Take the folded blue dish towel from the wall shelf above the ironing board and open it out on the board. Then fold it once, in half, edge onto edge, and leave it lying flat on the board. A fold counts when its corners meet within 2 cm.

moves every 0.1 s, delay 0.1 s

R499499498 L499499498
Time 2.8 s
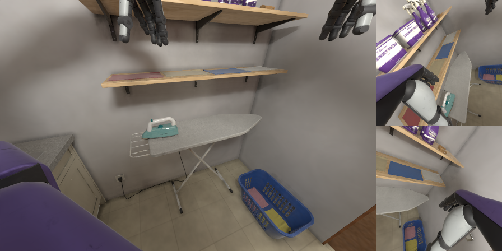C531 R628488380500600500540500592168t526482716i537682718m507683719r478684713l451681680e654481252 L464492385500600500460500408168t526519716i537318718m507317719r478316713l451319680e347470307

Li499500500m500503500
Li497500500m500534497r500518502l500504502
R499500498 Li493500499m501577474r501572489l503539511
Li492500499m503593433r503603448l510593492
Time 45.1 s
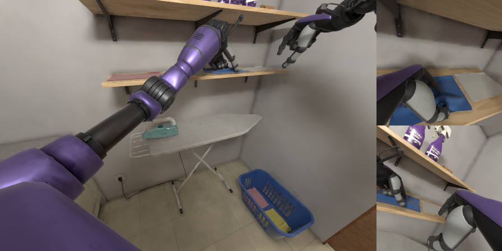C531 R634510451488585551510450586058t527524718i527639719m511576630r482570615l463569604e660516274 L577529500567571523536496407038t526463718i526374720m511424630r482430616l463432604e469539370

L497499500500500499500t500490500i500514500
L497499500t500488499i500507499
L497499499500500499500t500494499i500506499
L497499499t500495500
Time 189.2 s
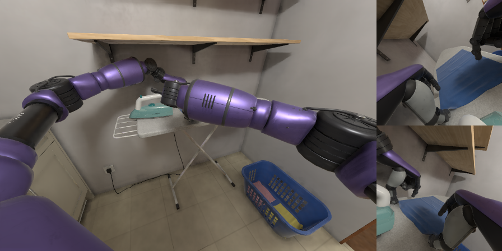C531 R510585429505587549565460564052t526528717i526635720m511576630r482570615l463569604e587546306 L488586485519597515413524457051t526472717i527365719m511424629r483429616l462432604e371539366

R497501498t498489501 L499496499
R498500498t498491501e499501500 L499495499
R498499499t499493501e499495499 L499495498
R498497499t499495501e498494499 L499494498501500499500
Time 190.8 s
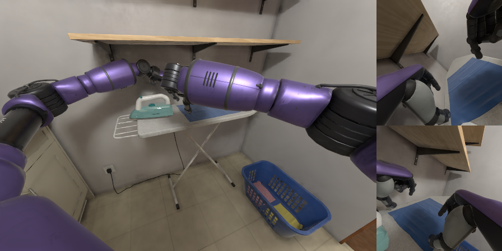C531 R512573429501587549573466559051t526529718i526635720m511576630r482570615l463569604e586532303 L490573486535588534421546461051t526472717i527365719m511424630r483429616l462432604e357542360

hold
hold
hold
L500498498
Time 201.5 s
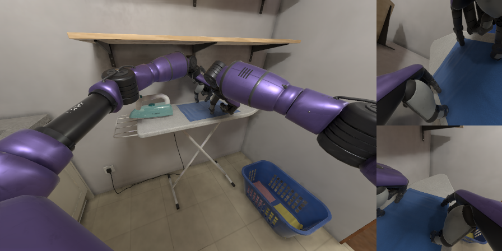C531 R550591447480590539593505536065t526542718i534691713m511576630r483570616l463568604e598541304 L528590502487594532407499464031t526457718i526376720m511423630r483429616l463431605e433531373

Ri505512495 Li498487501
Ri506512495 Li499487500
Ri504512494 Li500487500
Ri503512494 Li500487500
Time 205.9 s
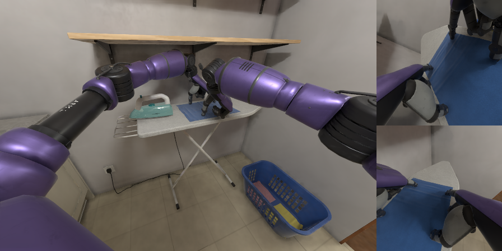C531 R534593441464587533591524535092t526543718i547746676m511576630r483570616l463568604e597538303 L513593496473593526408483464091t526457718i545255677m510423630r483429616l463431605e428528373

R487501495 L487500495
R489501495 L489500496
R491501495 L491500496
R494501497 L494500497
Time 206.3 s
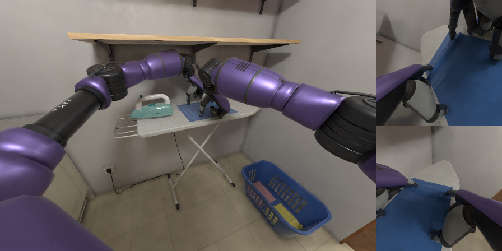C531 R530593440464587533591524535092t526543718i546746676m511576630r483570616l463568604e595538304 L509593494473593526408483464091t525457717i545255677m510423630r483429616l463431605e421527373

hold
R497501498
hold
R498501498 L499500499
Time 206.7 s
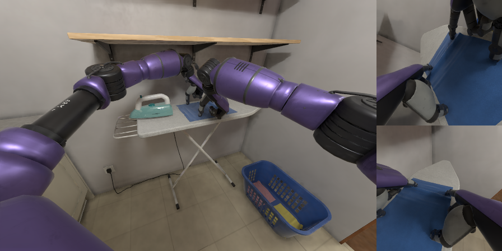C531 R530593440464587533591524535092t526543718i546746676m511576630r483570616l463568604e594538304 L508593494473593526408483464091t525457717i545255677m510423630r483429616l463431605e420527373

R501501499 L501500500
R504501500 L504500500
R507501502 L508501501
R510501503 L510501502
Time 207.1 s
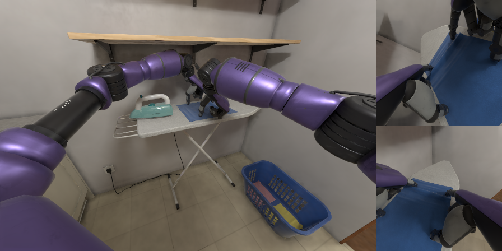C531 R531593440464587533591524535091t526542718i546744677m511576630r483570616l463568604e595538304 L509593495473593525408483464091t526457718i545256678m510423630r483429616l463431605e421527373

R512501503 L511500501
R512500503500500502500e500505501 L511499501501500501500
R509494502502500501500 L509496501504500501500e529506498
R507486501503501499500 L507492500507501500500e512501500
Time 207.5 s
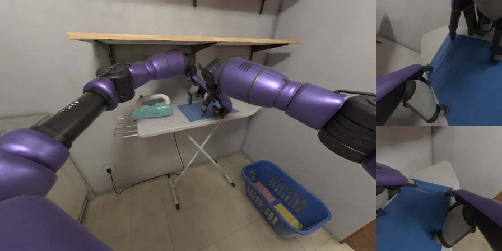C531 R535593442464587534591524535091t526542718i546744678m511576630r483570616l463568604e596537303 L514593496473593525408483464092t526458718i545256678m510423630r483429616l463431605e429528373

R504478500504501497500 L506486499509501499500
R501476499505501496500 L504483498510501498500
R501481499505501496500 L502486498508501498500
R501486500504500497500 L502491498506502498500
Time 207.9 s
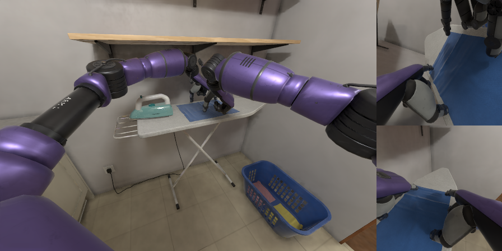C531 R538585443469586540592517535091t526542718i545744678m511576630r483570616l463568604e598534303 L516588498474589537408488463092t526458718i545256678m510423630r483429616l463431605e422524372

R500492500502500498500 L501495498
R500497499
hold
hold
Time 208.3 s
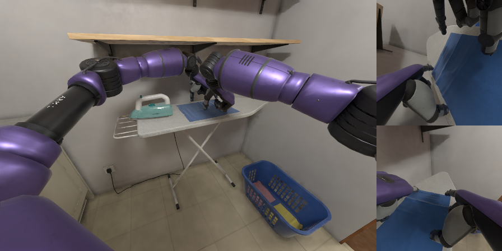C531 R538582444471586542592513536091t526542718i545744678m511576630r483570616l463568604e598532302 L517586498475588541407491464092t526458718i545256678m510423630r483429616l463431605e417522372

hold
hold
R500499498502500501500t500509499i483436538 L500498498502500500500t500491500i483564538
R501498498504500501500i481415542 L501498498504500500500i481585541
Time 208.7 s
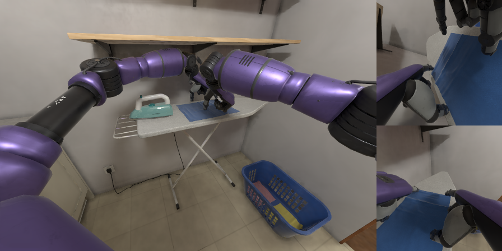C531 R538582444471586543592514536090t526543718i545742679m511576630r483570616l463568604e599532302 L517586498475588541407491464091t526457718i544258680m510423630r483429616l463431605e418523372

R503498498506500500500i486426530 L502499498506500501500i486573530
R504498499507501500500t500502500i497466507 L504498498507500501500i497535507
R504498498507501501500i499485500 L504498498508501501500i500517501e507502500
R504497499507500501500i500488500e512508499 L503498498508501501500i500512500
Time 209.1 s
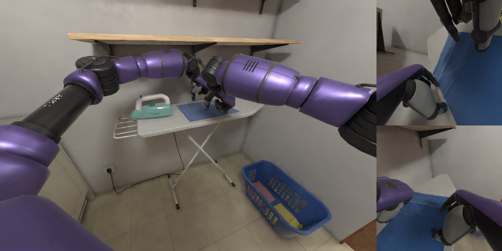C531 R539581444471581551593511536039t526551717i526656720m511576630r483570616l463568604e605533301 L518586498474583549408493463039t526449718i526344720m510423630r483429616l463431605e415521371

R503497499507500501500i500488500 L503498498508501502500i500511500
R503496499507500501500i500487500 L503497498508501502500i500512500
R503498497507500501500i500488500 L503499497508501501500i500512500
R505499498507501501500i500488500 L503501497508501501500i500512500
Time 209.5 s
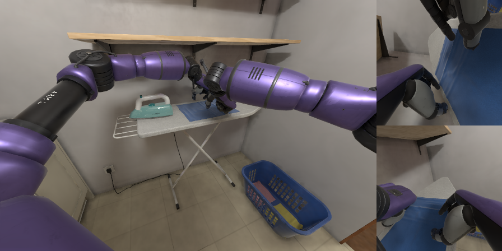C531 R541580445470574560593508537031t526551718i526639719m511576630r483570616l463568604e612533300 L520584499472576559407495462030t526449718i526360720m510423630r483429616l463431605e412516370

R503499499507501501500i500488500 L503501498508501502500i500512500
R503498499507500501500i500488500 L504498498508501502500i500512500
R503497499507500501500i500488500 L504498498507501502500i500512500
R504498499507501501500i500488500 L504500498507501502500i500512500
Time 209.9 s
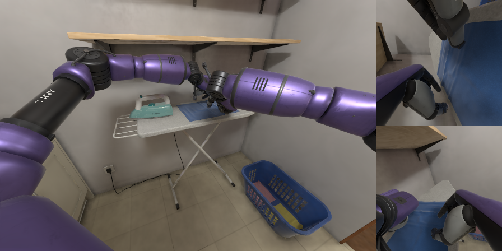C531 R542579445470566569593504537023t526551718i526625719m511576630r483570616l463568604e617536298 L521584500471567568407498463023t526449718i527375720m510424630r483429616l463431605e411515369

R503499499508501500500i500499500 L503502498507501502500t501500500i500501500
R503499499508500500500t501508498i501494498m500500498r500500498l500501498e506511500 L503501498508501502500t501492498i500506498m500500498r500500498l501500498e512508503
R502499499506500501500t501500500i499496500m500501500r500501500l500501500 L503500498507501501500t501500500i499505500m501500500r500501500l501500500
R501497498504500501500t500499500i499497500m500500501r500500501l500500501 L502499498504501501500t500502500i499504500
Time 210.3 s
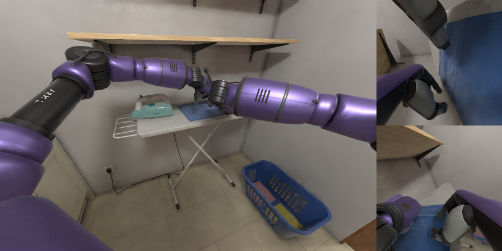C531 R544578445470558576593500536015t527555717i527616719m511576629r483570615l463568603e622538297 L523584500470558576407500463015t527445717i527383719m511423629r483429615l463431604e410514369

R501499498i499498501r500500501 L500500498i499502501m500500501r500500501l500500501
Rt500504499i501495499m499500500r500500499l501500500 L499500499500500501500t500495499i501506498m499500499r500499499l500500499
Rt501514497i502486497m500500495r500500495l501501496 Lt501485497i502514496m499500495r500500495l500500495
Rt500502500i501496499m499500500r500500499l500500499 Lt500498500i501504499m499500500r500500499l500500499
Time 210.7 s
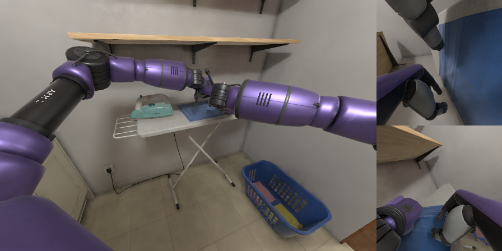C531 R544578445470556577593500536014t527554717i527612719m511576629r483571615l463568604e623539297 L523583500470556577407500464013t527445717i527388719m511424629r483429615l463431604e410515369

Rt500505499i501493498m499500497r500500497l500500497 Lt500497499i501506499m499500497r500499497l500500497
Rt499490502i499507502m499501503r500500503l500500503 Lt499510502i499493502m499500504r500500503l500500503
L499500498
R500499500i499506502m499500503 L498500498m499500504
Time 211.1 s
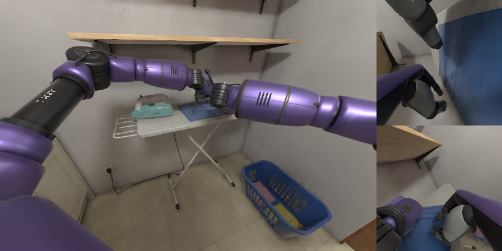C531 R544578445470556577593500536010t526556717i528609719m510576628r483570614l463569603e623538297 L523583500470556577407500464010t526444717i528391718m510424628r483430614l463431603e411514369

Ri500501500 Li500498501
Lm499500500
Ri501500500m499500500 Li501500500m498500500
Rm498500500 Li501500500
Rt500491500i500510500 L499500499t500509500i501491500m498500500
R500501499t500483500i500518500 Lt500518500i500482500
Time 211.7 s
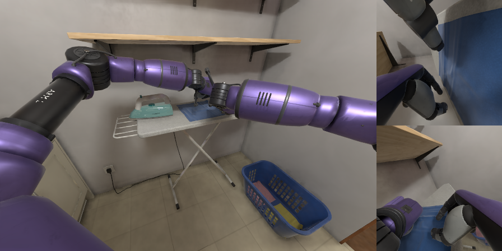C531 R544578446470556577593500536017t526551717i529612719m509576630r483570616l463569605e623539297 L523584500470556577407500464016t526448717i530388719m508424630r483430615l462431604e410515369

R500504499t500477500i500524500m499500500 L500502499t500524500i500476500
R500506499m499500500 L500503499i501483500m499500500
R500507499i501508500m499500500 L500504499
R500507499 L499503499i502498500
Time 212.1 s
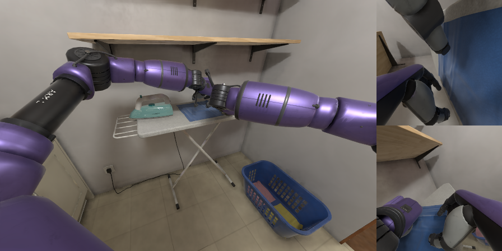C531 R545579446470556577593500536051t526529717i530635719m507576630r483570616l463569605e623540297 L523585500470556577407500464051t526471718i531364720m507424630r483430615l462431604e410515369

R500507499 L500502498i498500500m501500500
R500507499m501500500e496509503 L500502498
R500507499 L500503499i497500500m502500500
R500506499i499500500m502500500 L499503499i499500500
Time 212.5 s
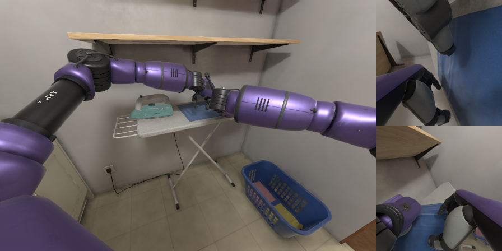C531 R545583446470556577593500536054t526526717i531637720m507576630r483570616l463569605e623542297 L523587500470556577407500464055t526474717i530362720m507424630r483430615l462431604e410516369

R500507499i497500500 L499503499i499500500
R500507499i497500500 L500503499i498500500m501500500
R500507499m501500500 L500504499
R500507499i499500500e499518502 L500504498
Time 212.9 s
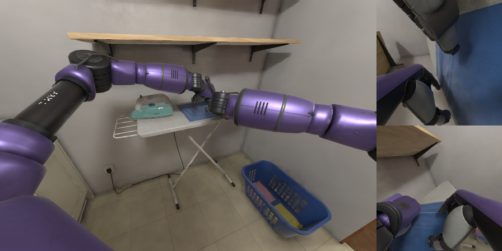C531 R545586446470556577593500536054t526526717i528637719m509576630r483570616l463569605e624544297 L523588500470556577407500464055t526474717i528362720m509424630r483430615l462431604e411517370

R500506499i499500500m501500500e498522503 L500503498
R500505499i498500500m501500500e499522502 L499502499i499500500m501500500
R500502499i499500500e498518502
hold
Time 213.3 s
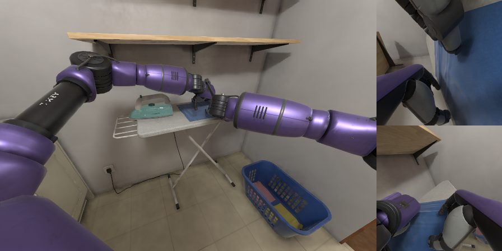C531 R545589446470556577593500536054t526526717i527637719m510576630r483570616l463569605e624549298 L524590500470556577407500464055t526474717i527362719m510424630r483430615l462431604e411518370

hold
hold
hold
R499501499 L500501498
R500503498 L501503498e515508503
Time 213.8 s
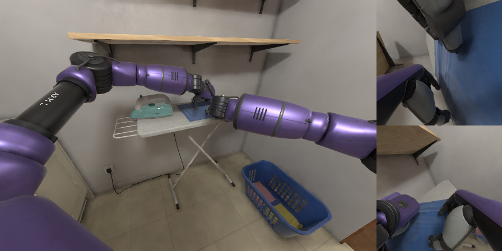C531 R545590446470556577593500536054t526526717i526638719m511576630r483570616l463569605e624550298 L523590500470556577407500464055t526474717i526362719m511424630r483430615l462431604e411518370

R500505498 L501506497
R501506498 L501506497500500501500
R500507498 L501506497
R500507499500500501500 L501505498
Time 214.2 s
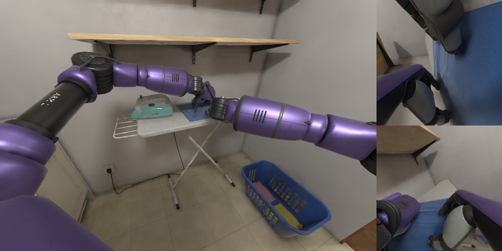C531 R546592446470556577593500536054t526526717i526638719m511576630r483570616l463569605e625551298 L524593500470556577407499464055t526474717i526362719m511424630r483430615l462431604e412519370

R499507500 Lt501499500i501501500
hold
Lt503499500
Ri499500500 Li502500500
Rt498504500i499496500 Lt502495500i501505500
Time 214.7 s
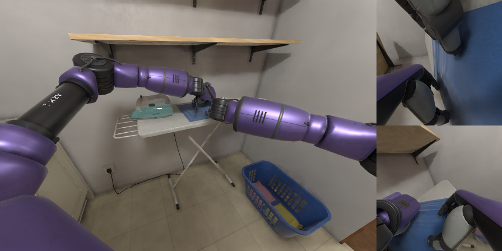C531 R546592446471556577593500536055t528526717i527637720m511576630r483570616l463569605e625552298 L524593500469555577407500463055t525474717i525363719m511424630r483430615l462431604e412519371

R499505501500500503500t498512500i499488500 Lt502488500i501512500
R499504501500500504500 L499504498499500501500
R497505500t499511500i499488500 L497504498t502489500i501513500
R495505499t500503500i500494499m500500499l501500499 L496504498t502497500i502506500m500499500
R493505499t501514498i501483497m500500495r500501496l501500496 L495504498t503487498i503517497m500499496r499499496l501500497
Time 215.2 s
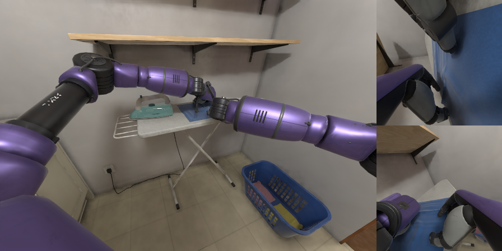C531 R546592446470556577594501535039t526538718i527629720m511576630r483570615l463569605e625552298 L524593499469555577407499463041t525465718i525369720m511425630r483430615l462431604e412519371

R493505499t501525494i502471493m500499494r500500495 L494504498t503475495i504529494m500501494r500500495l501499495
R492504499t501527493i502472493m500500494r500500495l501501496 L494504498t503472494i504532493m500500494r500500495
R492503500t500515497i501487497m500500494r500500495l501501496 L494504499t502479495i503523495m500500494r500500495l501499496
R492502500t498479505i497521505m500500504r500500504l500500503 L494504499t501493500i501510499m500500494r500499495l501499496
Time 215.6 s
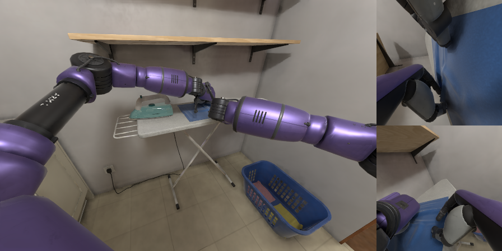C531 R545593445470556577594502535001t528561713i529602714m511575623r483571612l463569600e625553298 L523593499470555578407500464006t527442713i528392715m511425623r483430610l463430600e410519371

R492501500t498475506m500502506l500498504 L494504498t500505503i500500502m500500495r500499495l501499496
Rt497476505m500502506r499500506 Lt499512504i499494503m500500495r500499495l500499496
Rt498488502i498511502m500500504r499500504l500500502 Lt499514504i498490504m500500495r499499495l500499496
Rt498492501i498508502m500499503 Lm500498498r499498498l500499498
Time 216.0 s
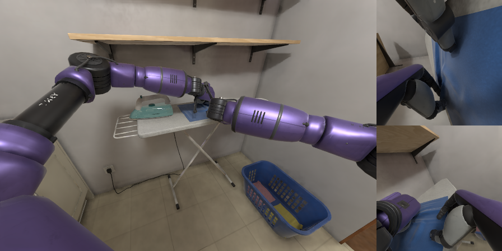C531 R543592444470556577594502535029t527542717i527618718m511577627r483571616l463568603e624553299 L522593498470555578407500464002t527439714i528397716m511425616r483429604l463429595e409519371

R500500500500500500500i498508502 L500500500500500500500m500499505r499499504l501501503
R501501500t499498500i498508502r499500500 Lt500501501i499496501m500499510r500500507l501502506
Rt499501500i498506501r500500499 Lm500500510r500501508l501503507
Rt499502499 Lm499500507r500501506l501502505
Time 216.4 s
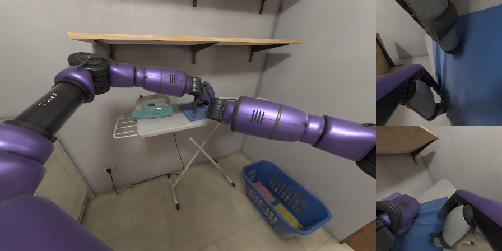C531 R543592444470556578594502535038t526535718i527623720m511576630r482570618l462569605e623552298 L522592498470555578407500464016t526449717i527389719m512424619r483428606l463429596e409519370

Rt500505499r500500498 L499501499m499500505l501501503
Rt501505499r500500498 Lr500500502l500500502
Ri498503500 Lr500500502
R501498499t500495500i498510499
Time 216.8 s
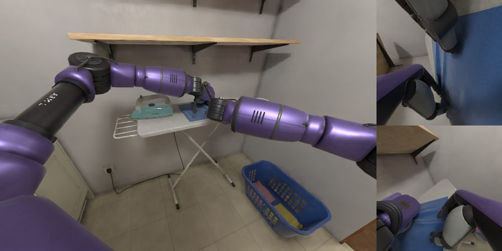C531 R543592444470555578594502535034t526540717i526624720m511576630r482570617l462569604e624553298 L522593498470555578407499464016t526448718i527388719m511424626r483429612l463431602e409519370

R503487496500499498500t500486500i498520499r500500499
R506476492501497496500i499520499e510491495
R508471486503493492500i501506500e519484491
R509475483504491488500i502496500 Lm500500501
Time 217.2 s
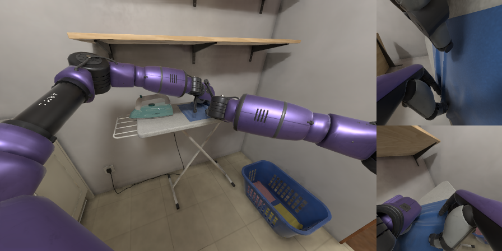C531 R545587442470555578593498537054t526529717i524642719m511576630r482570616l462569604e626550297 L522593498470555578407499464016t526449718i527389719m511424627r483430614l462431602e409519370

R509481486504490486500
R506485492506487483500
R502491497509481475500e525490485
R501497499512476468500i500499500e528489482
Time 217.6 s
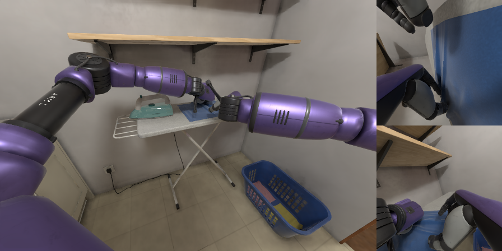C531 R548578437470556577583475550055t526526717i526638719m511576630r482570616l462569604e637542291 L522593498469555578407499464015t526448718i526389719m511425627r483430614l462431602e409519370

R500499499514472463500
R500500497515470461500e530494479
R501500497515471462500e530505480
R500500497514472465500e529521483
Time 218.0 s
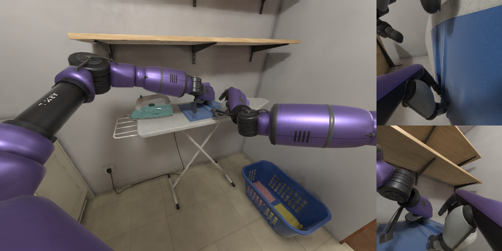C531 R548577438472556578532429563054t526526717i526638719m511576630r482570616l462569604e649533283 L522593498470555578407499464015t526448718i526389719m511425627r483430614l462431602e409519370

R501502497512475469500
R502499498511478473500e521540491
R500500497510479476500
R501501498509481479500
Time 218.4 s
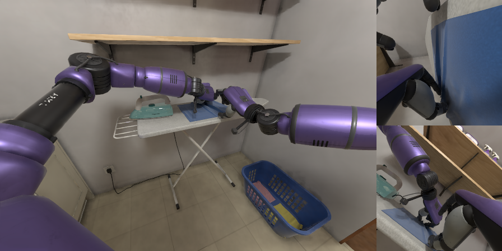C531 R548577437472557578468418548054t526527717i526638719m511576630r482570616l462569604e659536276 L522593498470555578407500464015t526448718i526388719m511425627r483430614l462431602e409519371

R502500499509484480500
R501499499508485481500e499587506
R501500499508484481500e491581510
R502500499510483480500
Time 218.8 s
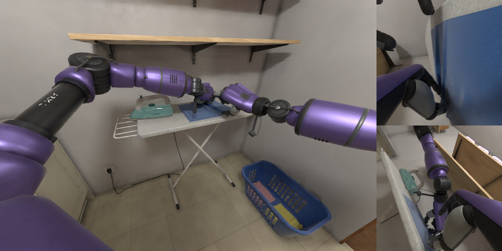C531 R548578437472557577431433525054t526527717i526638719m511576630r482570616l462569604e663551275 L522593498470555578407500464015t525448718i526389719m511425627r483430614l462431602e409519370

R498497498511480479500e475545519
R498499499510481477500
R498497500509482477500
R498503501509484477500
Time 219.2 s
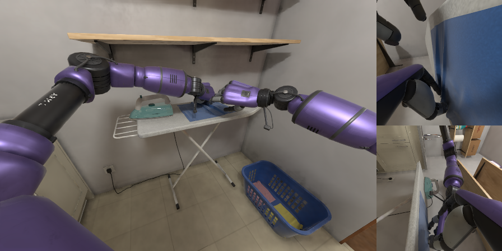C531 R549577437470555578408461493054t526527717i526637719m511576630r482570616l462569604e657564280 L522593498470555578407500464015t525448718i526389719m511425627r483430614l462431602e409519370

R497510505510489483500
R496518509510493489500
R496526513510495492500
R495527514509495493500
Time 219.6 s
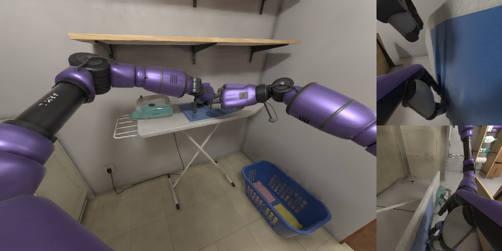C531 R548581439469550581405489470054t526527717i526637719m511576630r482570616l462569604e649563286 L522593498470555578407500464015t525448718i526388719m511425627r483430614l462431602e409519371

R496523512506497495500
R497514509504499498500
R498507504501501499500
hold
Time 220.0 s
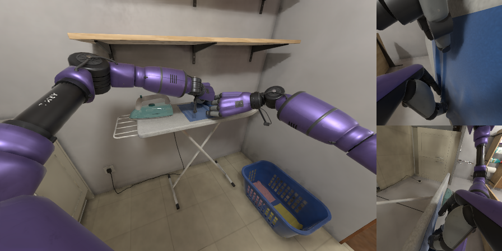C531 R546591445466543584407499463054t526527717i526637719m511576630r482570616l462569604e643569289 L522593498470555578407500464015t525448718i526389719m511425627r483430614l462431602e409519370

hold
R500498498
hold
hold
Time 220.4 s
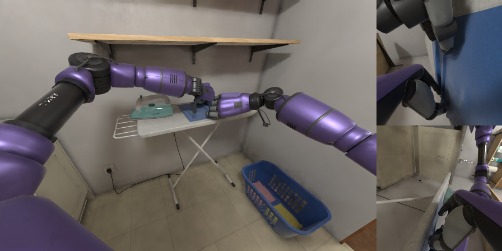C531 R546591445468544584407500464054t526527717i526637719m511576630r482570616l462569604e643569289 L522593498470555578407500464015t525448718i526389719m511425627r483430614l462431602e409519370

R500501499 L499501499
R500504499 L499502499
R500506499 L499503499
R500506499 L499504499
